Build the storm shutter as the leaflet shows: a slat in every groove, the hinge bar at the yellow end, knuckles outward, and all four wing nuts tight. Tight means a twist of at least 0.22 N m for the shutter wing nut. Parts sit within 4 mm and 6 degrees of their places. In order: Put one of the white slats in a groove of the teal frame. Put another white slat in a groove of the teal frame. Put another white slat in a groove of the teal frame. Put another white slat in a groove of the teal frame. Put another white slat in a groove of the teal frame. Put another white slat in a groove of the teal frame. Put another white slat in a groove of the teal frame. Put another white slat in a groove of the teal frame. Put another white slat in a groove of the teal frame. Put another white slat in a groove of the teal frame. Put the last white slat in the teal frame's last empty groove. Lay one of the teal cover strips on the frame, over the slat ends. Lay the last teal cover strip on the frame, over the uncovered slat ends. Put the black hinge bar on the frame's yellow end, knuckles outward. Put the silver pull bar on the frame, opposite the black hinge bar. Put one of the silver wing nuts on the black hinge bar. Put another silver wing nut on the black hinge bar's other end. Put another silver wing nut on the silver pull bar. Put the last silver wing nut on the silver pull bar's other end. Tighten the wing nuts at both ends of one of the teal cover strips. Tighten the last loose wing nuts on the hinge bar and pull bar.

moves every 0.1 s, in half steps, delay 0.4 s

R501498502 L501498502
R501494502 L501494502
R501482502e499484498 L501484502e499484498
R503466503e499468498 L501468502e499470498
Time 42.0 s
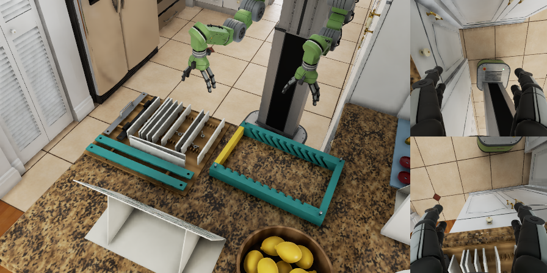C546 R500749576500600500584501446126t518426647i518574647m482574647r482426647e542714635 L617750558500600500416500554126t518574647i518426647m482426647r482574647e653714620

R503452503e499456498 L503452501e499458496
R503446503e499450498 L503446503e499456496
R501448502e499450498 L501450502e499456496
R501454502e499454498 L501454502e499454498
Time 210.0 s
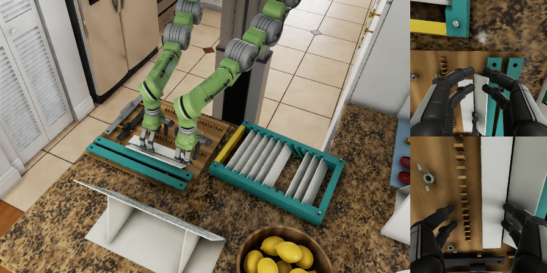C546 R459758492500600500457500410090t518448647i518554646m482554646r482448647e479685567 L493746456500600500456500410014t519515647i518485647m482485647r482515646e539673519

R504504511i500496501m500496500
Rm500496500
Ri500496500m500496500
Ri500495500m500496500
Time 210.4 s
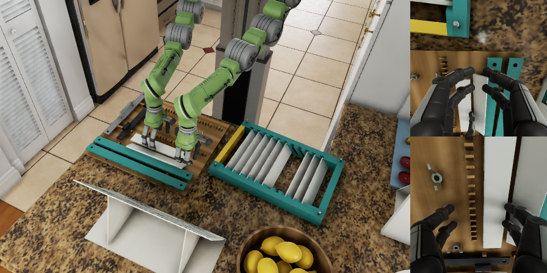C546 R461758495500600499457499410091t518448647i518555646m482555647r482448647e480687570 L493746457500600500456500410014t519515647i518485647m482485647r482515646e539673519

R500504506
hold
Rm500497501
hold
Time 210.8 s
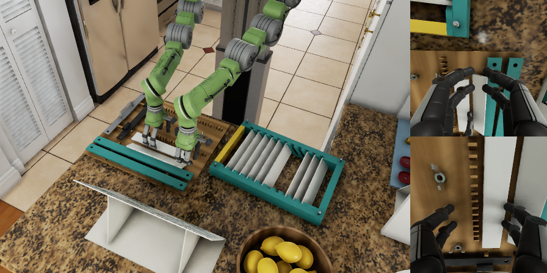C546 R461758495500600499457499410090t518448647i518554647m482553646r482448647e480687571 L493746457500600500456500410014t519515647i518485647m482485647r482515646e539673519

hold
R501498502504500499500
R501492497m500498500
R498494494504500499500
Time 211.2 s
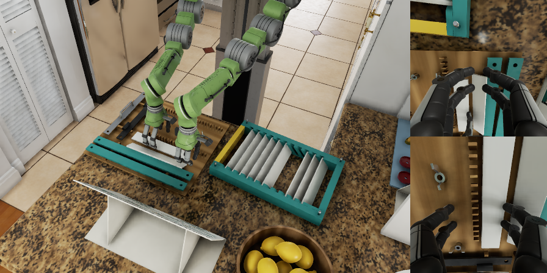C546 R461758495500600499457499410088t518448647i518552646m482552647r482448647e480687571 L493746457500600500456500410014t519515647i518485647m482485647r482515646e539673519

R498496492i500500501m500501500
R498500492i500502500m500502500
R498504492
R499506496
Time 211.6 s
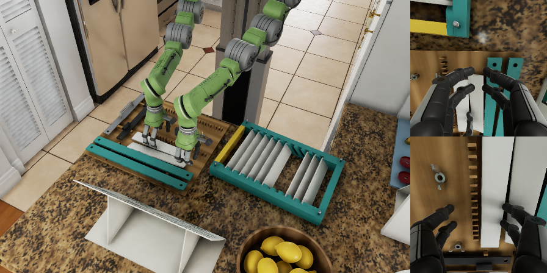C546 R461757495500600501457501410087t518448647i518551647m482550647r482448647e480686570 L493746457500600500456500410014t519515647i518485647m482485647r482515646e539673519

R500508500
R501508504i500503500m500502500
R501506504i500504500
R502502506
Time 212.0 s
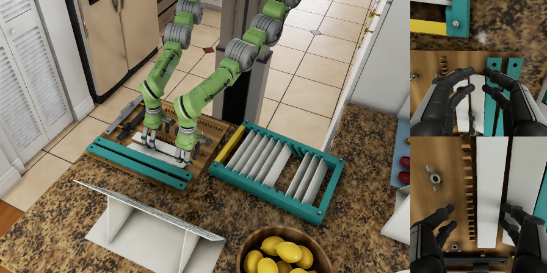C546 R460758493500600502457502410086t518448647i518550647m482551647r482448647e479685567 L493746457500600500456500410014t519515647i518485647m482485647r482515646e539673519

R502502508
R504502511
R504502513
R504500513
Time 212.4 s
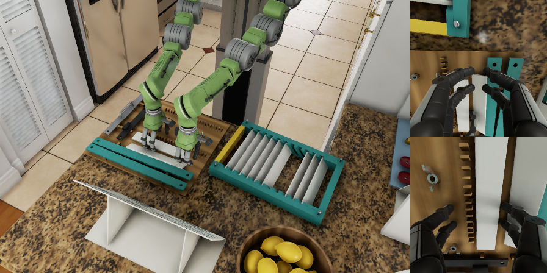C546 R460759493500600501457501410087t518448647i518551647m482551647r482448647e479685567 L493746457500600500456500410014t519515647i518485647m482485647r482515646e539673519

R506500511i500499500
Rm500498500
Ri500498500
Rm500497500
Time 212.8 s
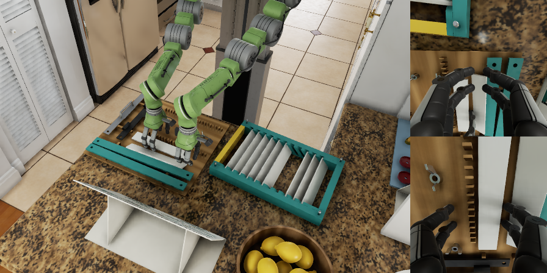C546 R460759494500600501457501410090t518448647i518555647m482554647r482448647e480686568 L493746457500600500456500410014t519515647i518485647m482485647r482515646e539673519

Ri500497500
hold
Ri500497500
Rm500498500
R502502506
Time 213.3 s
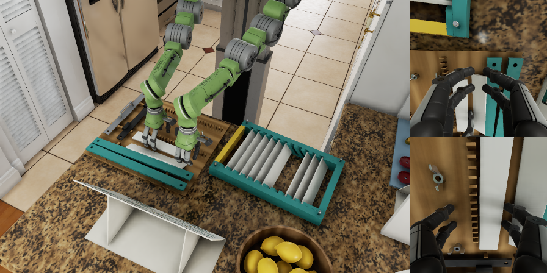C546 R461759495500600501457501410090t518448647i518554646m482553646r482448647e480686569 L493746457500600500456500410014t519515647i518485647m482485647r482515646e539673519

Ri500498500
R502502506i500497500m500498500
hold
R501498504
R501496504i500497501m500497501
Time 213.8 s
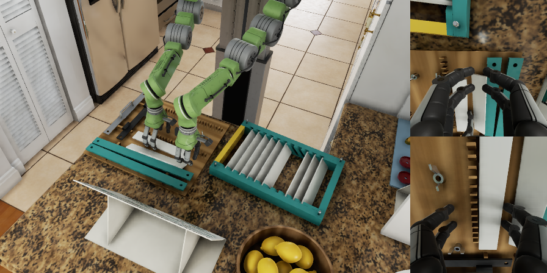C546 R461759495500600501457501410089t518448647i518553646m482553646r482448647e480686569 L493746457500600500456500410014t519515647i518485647m482485647r482515646e539673519

R501492504
R501490504
R502486506
R500484506i500501500m500501500
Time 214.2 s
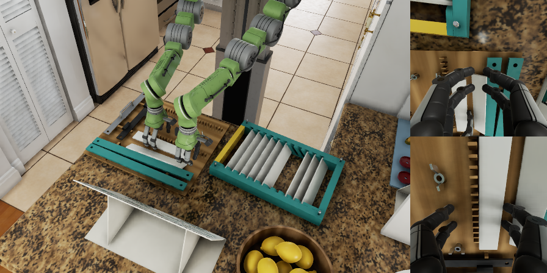C546 R461759495500600501457501410088t518448647i518552646m482552646r482448647e480686569 L493746457500600500456500410014t519515647i518485647m482485647r482515646e539673519

R502482506
R504482507i500502500m500502500
R505482509
R506482511
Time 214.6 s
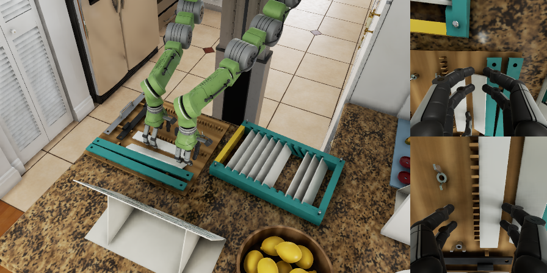C546 R461757496500600502457502410086t518448647i518550647m482550647r482448647e480686570 L493746457500600500456500410014t519515647i518485647m482485647r482515646e539673519

R508484512
R509486514
R507488517
R507486517
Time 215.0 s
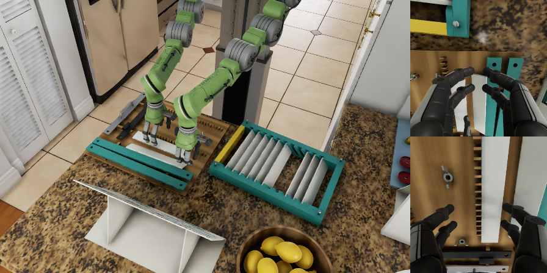C546 R461754497500600502457502410087t518448647i518552647m482551647r482448647e481685571 L493746457500600500456500410014t519515647i518485647m482485647r482515646e539673519

R507488517
R509490516
R509492516
R510494518
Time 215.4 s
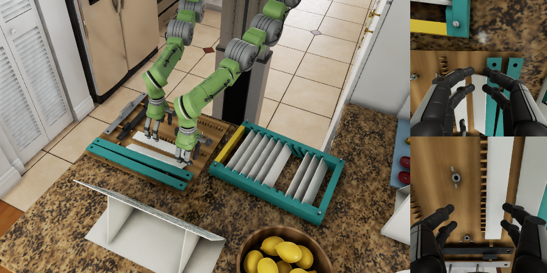C546 R463751500500600501457501410088t518448647i518552647m482552647r482448647e482685574 L493746457500600500456500410014t519515647i518485647m482485647r482515646e539673519

R510496518
R509496514
R506498511
hold
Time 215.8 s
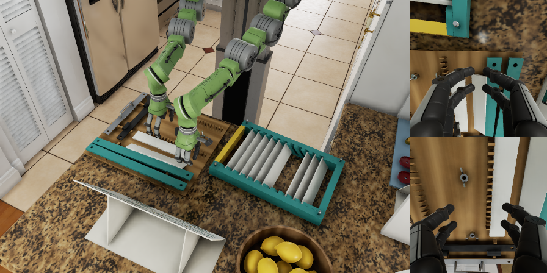C546 R464749503500600501457501410088t518448647i518552647m482552647r482448647e483685577 L493746457500600500456500410014t519515647i518485647m482485647r482515646e539673519

hold
R494504489
R489510478501500497500
R482516468503500497500
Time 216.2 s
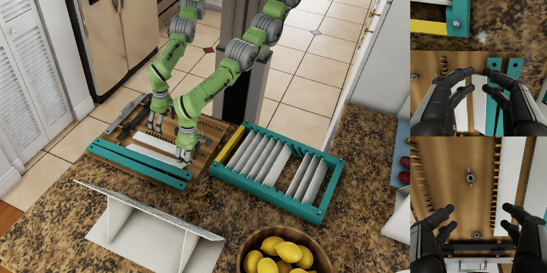C546 R466748506500600502457502410088t518448647i518552647m482552647r482448647e484685580 L493746457500600500456500410014t519515647i518485647m482485647r482515646e539673519

R479520460e481496445 Le499494496
R480522464502500499500e483500453 Le499492496
R486522477
R493520490
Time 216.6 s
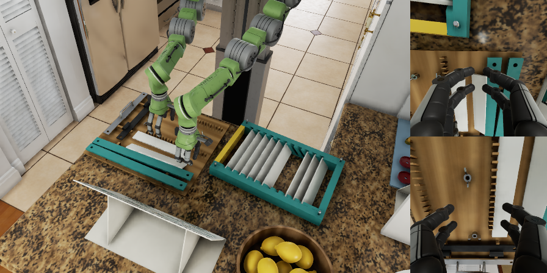C546 R465750503501600502457503410088t518448647i518552647m482552647r482448647e483685577 L493746457500600500456500410014t519515647i518485647m482485647r482515646e539673519

R499518498
R503514501
R502512499
R500510500
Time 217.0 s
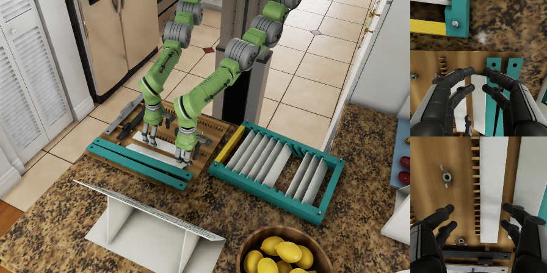C546 R460755495503600505457506410088t518448647i518552647m482552647r482448647e479684567 L493746456500600500456500410014t519515647i518485647m482485647r482515646e539673519

R503506503
R505506509
R508506512m500502500
R506504513
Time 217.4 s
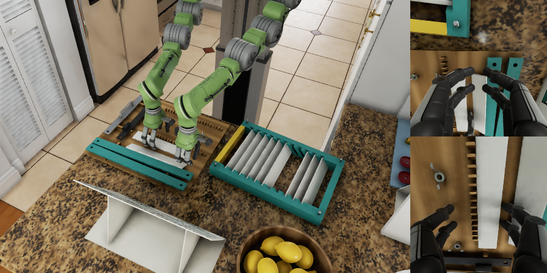C546 R460758495502600504457505410088t518448647i518552647m482551647r482448647e479685566 L493746457500600500456500410014t519515647i518485647m482485647r482515646e539673519

R506504511i500499500
R503502510i500498500
Ri500497500m500497500
hold
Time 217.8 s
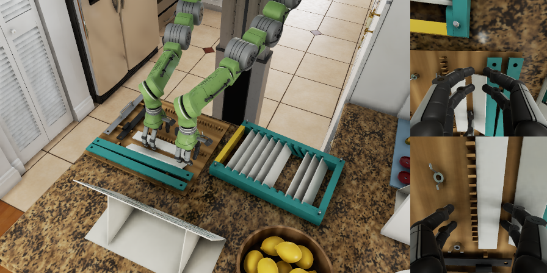C546 R460758495502600503457503410089t518448647i518553647m482553647r482448647e479686568 L493746457500600500456500410014t519515647i518485647m482485647r482515646e539673519

Ri500497500m500496500
hold
Ri500497500m500496500
R502500508
R505500509i500497501
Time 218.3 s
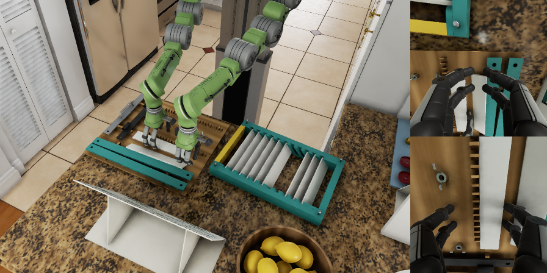C546 R461759496502600503457504410089t518448647i518553646m482553646r482448647e480686569 L493746457500600500456500410014t519515647i518485647m482485647r482515646e539673519

R505500509i500496501m500497501
R504498507505500496500m500496501
R504496505509500495500
R503496503511500494500i500494500
R501496504513500494500m500494501
R501496504515500493500i500493501
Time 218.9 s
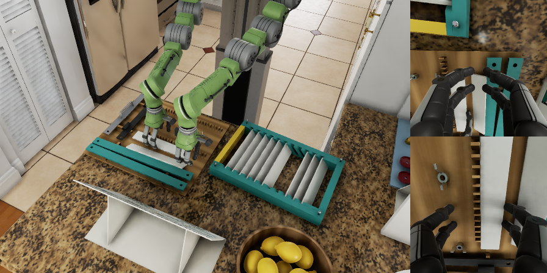C546 R461758496502600504457504410090t518448647i518554646m482554646r482448647e480686569 L493746456500600500456500410014t519515647i518485647m482485647r482515646e539673519

R501496504517500493500m500494501
R501496504517500493500
R502498506515500493500
R502498506513500494500i500495500m500494500
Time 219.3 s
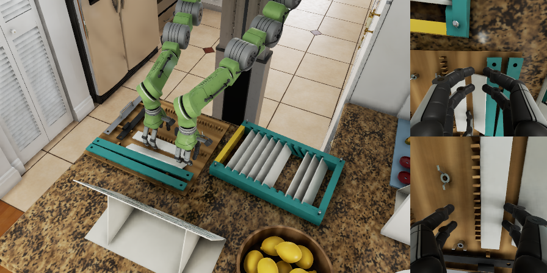C546 R461757496506599510457512410089t518448647i518553646m482554646r482448647e478682564 L493746457500600500456500410014t519515647i518485647m482485647r482515646e539673519

R502498508511500494500
R503500510507500496500
hold
hold
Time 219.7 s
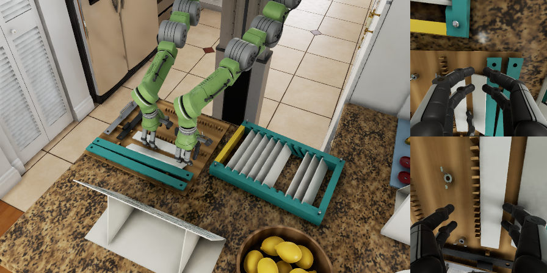C546 R461756495510597520458522412088t518448647i518552647m482552647r482448647e475676556 L493746457500600500456500410014t519515647i518485647m482485647r482515646e539673519

R502502506500500500500m500496501
R501502502496500501500e500512500
R501504502493500504500e504526511
R501506504491500505500i500498500m500498500e509532522
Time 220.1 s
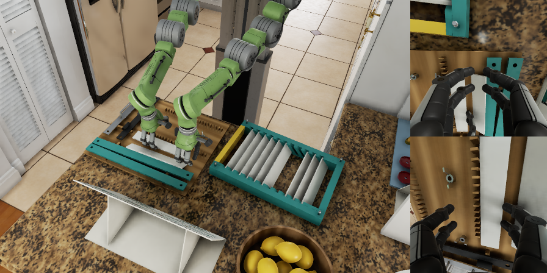C546 R461755495512596524458527413087t518448647i518551647m482551646r482448647e474673552 L493746456500600500456500410014t519515647i518485647m482485647r482515646e539673519

R502508506487500506500i500500501m500500501
R502512506487500506500i500501500m500502500
R502514508487500506500i500503500m500503500
R502514508489500506500i500504500m500505500
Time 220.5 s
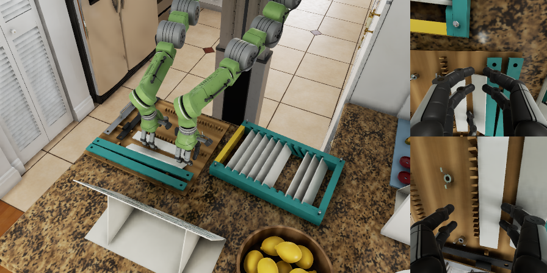C546 R460756494510597521458523412085t518448647i518549647m482548647r482448647e475676554 L493746457500600500456500410014t519515647i518485647m482485647r482515646e539673519

R502514506492500502500i500505500m500506500
R501512504496500501500i500505500m500506500
R501512504i500506499
Rm500507500
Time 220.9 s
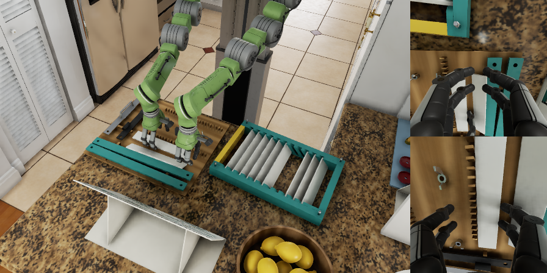C546 R460757494505599511457512411084t518448647i518548647m482547647r482448647e477683562 L493746457500600500456500410014t519515647i518485647m482485647r482515646e539673519

Ri500506500m500508500
Ri500502500m500509500
R502506506i500499500m500510500
R502496506i500498500m500511500
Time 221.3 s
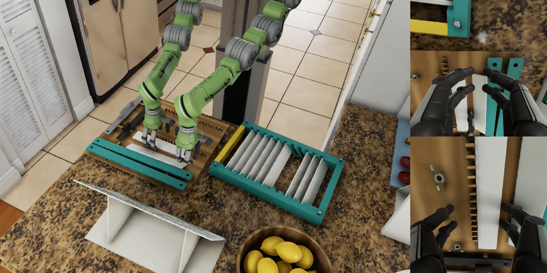C546 R460758494503600505457506410086t518448646i518550647m482548647r482448647e479686565 L493746457500600500456500410014t519515647i518485647m482485647r482515646e539673519

R500480506
R495458504m500504499
R487444504m500497500 L502496506t500503500i500498500m500497500r500503500
R463448510m500495500 L493496511495500504500t500509500i500492500m500491500r500508500
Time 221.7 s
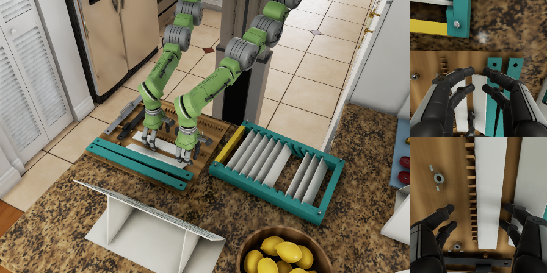C546 R461758495503600506457506410090t518448647i518554646m482550647r482448647e479687565 L493746457500600500456500410014t519515647i518485647m482485647r482515646e539673519

R439460513m500495500 L480494517487500506500t500513500i500487500m500486500r500513500
R418468513 L464496526480500510500t500516500i500483500m500483500r500517500
R411474511 L448498533473500513500t500513500i500486500m500486500r500514500
R423476508 L440498536469498516500
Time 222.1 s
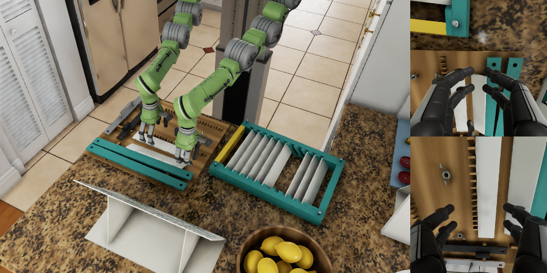C546 R458750495503600506457507410088t518448647i518553646m482556646r482448647e478683566 L493746457500600500456500410017t519517647i518484647m482484647r482517646e539673519

R441480506 L442496535471498515500
R462486506e479496492 L458508528476500512500e500524527
R477490505 L474520519484500509500
R490494503e492498496 L488524510491500505500e502524514
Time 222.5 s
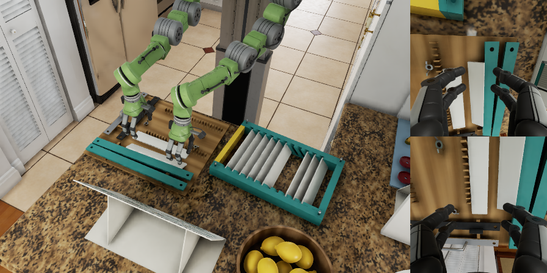C546 R441743497504600507457508410088t518448647i518553646m482552646r482448647e470679565 L483745461492598483457482411052t519535647i518466647m482466647r482534646e540682528

L497522505
hold
hold
hold
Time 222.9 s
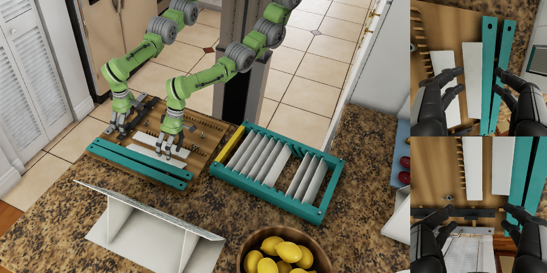C546 R432741498504600507457508410088t518448647i518553646m482552646r482448647e465677563 L475748466485594469460465415056t519536647i518464647m482464647r482536646e541689538

hold
hold
L503500501
hold
R504498501
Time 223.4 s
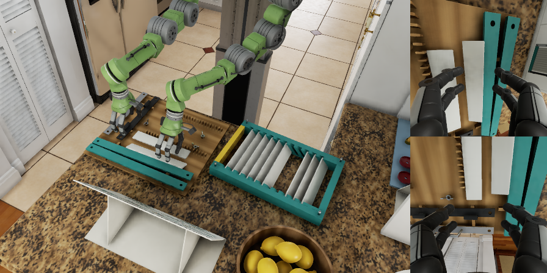C546 R432741498504600507457508410088t518448647i518553646m482552646r482448647e465677563 L474750466485594468460465415056t519536647i518464647m482464647r482536646e541691539

hold
hold
hold
L503502501
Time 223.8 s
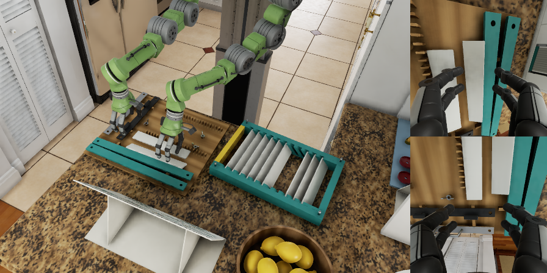C546 R432741498504600507457508410088t518448647i518553646m482552646r482448647e465677563 L474750466485594468460465415056t519536647i518464647m482464647r482536646e541691539

L503508501
L501512497
L501516496
L499518498
L500516500499500503500
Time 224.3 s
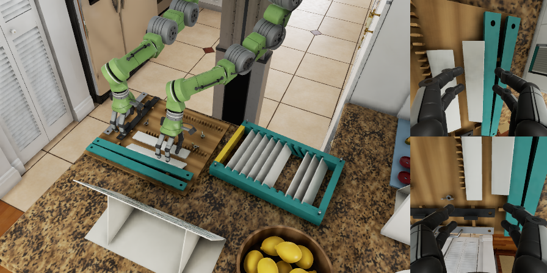C546 R433741498504600507457508410088t518448647i518553646m482552646r482448647e465677563 L474750466485594468460465415056t519536647i518464647m482464647r482536646e541692539

L501510502
L503506501
L503504501
R503498503 L503504501
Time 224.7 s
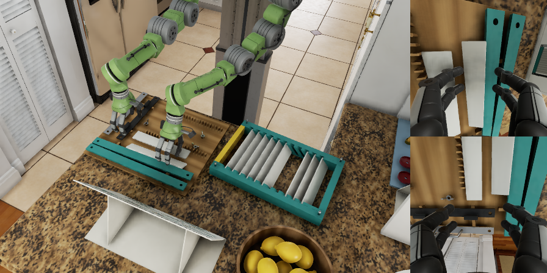C546 R433741497504600507457508410088t518448647i518553646m482552646r482448647e465677563 L474754465485594468460465415056t519536647i518464647m482464647r482536646e540692538

L499502498
L499502496
L501502496
L500502494
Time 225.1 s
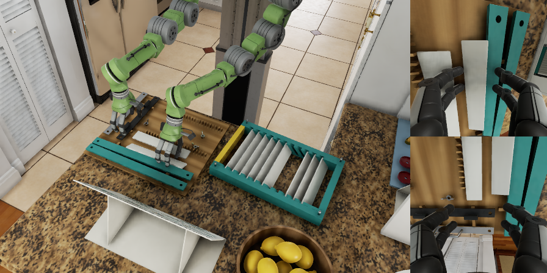C546 R433741498504600507457508410088t518448647i518553646m482552646r482448647e465677563 L474756465484593468460464416056t519536647i518464647m482464647r482536646e540693538

L500504492
L500504494
L500504494
L500504494
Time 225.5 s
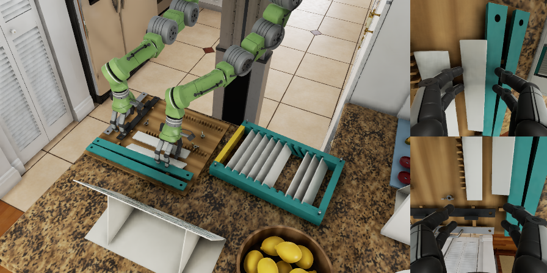C546 R433741498504600507457508410088t518448647i518553646m482552646r482448647e465677563 L473756464484593468460464415056t519536647i518464646m482464647r482536646e540692537

L500504494
L500504494
hold
L503504497
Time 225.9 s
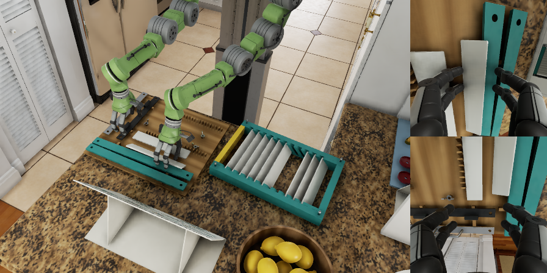C546 R433741498504600507457508410088t518448647i518553646m482552646r482448647e465677563 L472756462484593468460464415056t519536647i518464646m482464646r482536646e538691536

hold
Lm500501500
hold
Li500500501
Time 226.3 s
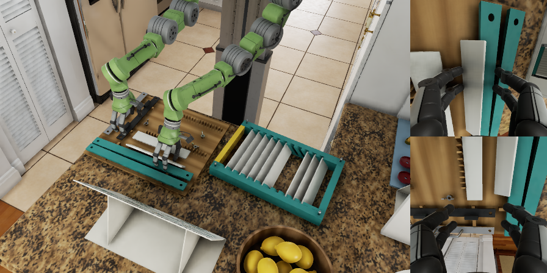C546 R433741498504600507457508410088t518448647i518553646m482552646r482448647e465677563 L472756461484594468460465415056t519536647i518464646m482464646r482536646e538690535

Lt500497500i500502501m500503500r500497500
L505504503496500501500i500504500m500504500r500496500
L506504506494500502500t500494499i500509499m500509499r500491499
L505504509495500504500
L505502509493500504500t500493499i500509499m500509499r500492499
